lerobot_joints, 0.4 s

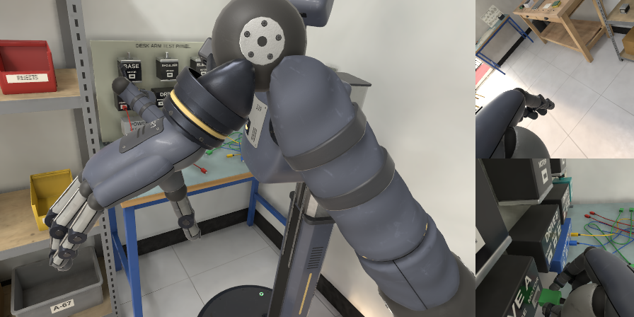R joints 39 15 34 79 -69 -101 119, 426 -666 203, 14 -68 -72, -97 -23 3, 4, tips 14 36 124, 15 65 126, 7 45 62, -10 42 56, -22 42 51. L joints 4 83 44 112 88 -102 17, 389 471 441, 0 0 -100, -100 0 0, 96, tips 15 12 123, 21 -106 124, 4 -106 125, -13 -107 122, -28 -104 102. Torso joints 755. Base. Camera 360 731 666, -24 -86 -46, -97 22 9
{"right_j1.pos": 38.9, "right_j2.pos": 14.5, "right_j3.pos": 33.9, "right_j4.pos": 79.1, "right_j5.pos": -69.3, "right_j6.pos": -100.8, "right_j7.pos": 119.3, "right_grip.pos": 4, "right_thumb_x.pos": 14.0, "right_thumb_y.pos": 35.8, "right_thumb_z.pos": 124.0, "right_index_x.pos": 14.8, "right_index_y.pos": 64.5, "right_index_z.pos": 126.4, "right_middle_x.pos": 6.8, "right_middle_y.pos": 45.3, "right_middle_z.pos": 62.4, "right_ring_x.pos": -9.8, "right_ring_y.pos": 42.5, "right_ring_z.pos": 56.1, "right_little_x.pos": -21.9, "right_little_y.pos": 42.0, "right_little_z.pos": 50.7, "left_j1.pos": 3.6, "left_j2.pos": 82.6, "left_j3.pos": 44.1, "left_j4.pos": 111.7, "left_j5.pos": 88.1, "left_j6.pos": -102.0, "left_j7.pos": 16.9, "left_grip.pos": 100, "left_thumb_x.pos": 15.0, "left_thumb_y.pos": 12.0, "left_thumb_z.pos": 123.1, "left_index_x.pos": 21.1, "left_index_y.pos": -105.6, "left_index_z.pos": 124.2, "left_middle_x.pos": 4.0, "left_middle_y.pos": -106.2, "left_middle_z.pos": 125.3, "left_ring_x.pos": -12.6, "left_ring_y.pos": -106.9, "left_ring_z.pos": 121.5, "left_little_x.pos": -28.1, "left_little_y.pos": -104.4, "left_little_z.pos": 102.2, "t1.pos": 754.8, "forward.pos": 0.0, "left.pos": 0.0, "turn_left.pos": 0.0}

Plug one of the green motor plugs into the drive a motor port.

{"right_j1.pos": 39.7, "right_j2.pos": 15.0, "right_j3.pos": 34.0, "right_j4.pos": 77.3, "right_j5.pos": -69.4, "right_j6.pos": -100.6, "right_j7.pos": 120.3, "right_grip.pos": 0, "right_thumb_x.pos": 20.9, "right_thumb_y.pos": 75.4, "right_thumb_z.pos": 102.0, "right_index_x.pos": 24.6, "right_index_y.pos": 19.9, "right_index_z.pos": 101.5, "right_middle_x.pos": 6.8, "right_middle_y.pos": 45.3, "right_middle_z.pos": 62.4, "right_ring_x.pos": -9.9, "right_ring_y.pos": 41.8, "right_ring_z.pos": 56.3, "right_little_x.pos": -21.2, "right_little_y.pos": 41.2, "right_little_z.pos": 51.3, "left_j1.pos": 3.5, "left_j2.pos": 82.9, "left_j3.pos": 44.0, "left_j4.pos": 111.8, "left_j5.pos": 88.2, "left_j6.pos": -101.8, "left_j7.pos": 17.1, "left_grip.pos": 100, "left_thumb_x.pos": 15.0, "left_thumb_y.pos": 12.0, "left_thumb_z.pos": 123.1, "left_index_x.pos": 21.1, "left_index_y.pos": -105.6, "left_index_z.pos": 124.2, "left_middle_x.pos": 3.9, "left_middle_y.pos": -106.2, "left_middle_z.pos": 125.3, "left_ring_x.pos": -12.6, "left_ring_y.pos": -106.9, "left_ring_z.pos": 121.5, "left_little_x.pos": -28.2, "left_little_y.pos": -104.4, "left_little_z.pos": 102.2, "t1.pos": 754.8, "forward.pos": 0.1, "left.pos": -0.1, "turn_left.pos": 0.0}
